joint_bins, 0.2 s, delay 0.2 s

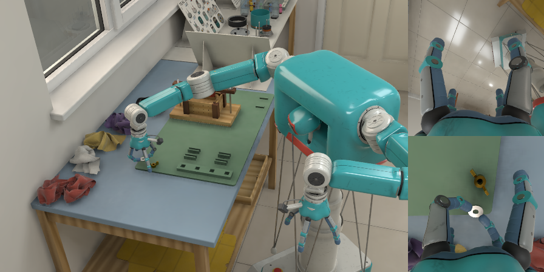R joints 65 43 -52 44 73 -86 12, 604 -396 29, 0 0 -100, 100 -3 0, 21, tips 0 -18 111, 80 0 120, 0 17 111, -80 0 120. L joints 66 92 -52 117 -77 93 -18, 384 397 216, 0 0 -100, 51 -86 0, 126, tips 0 73 123, 73 0 123, 0 -73 123, -73 0 123. Torso joints 403. Base. Camera 1036 1162 1224, -34 -75 -57, -89 45 -6

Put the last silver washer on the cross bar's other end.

128 138 131 143 130 119 134 13 128 128 128 128 128 128 128 128 128 128 128 128 128 128 128 128 128 128 128 255 128 128 128 128 128 128 128 128 128 128 128 128 128 128 128 128
